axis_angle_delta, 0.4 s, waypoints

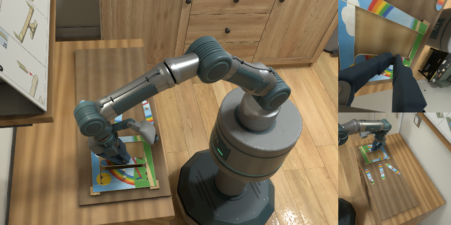R 608 101 55, -40 6 -92, -90 17 40, 8. Camera 800 729 1143, -28 -55 -78, -94 34 10

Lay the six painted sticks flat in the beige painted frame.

position: 0.0 0.3 -0.7; rotation: 0.67 -0.23 -0.71 0.3; gripper: 0.8
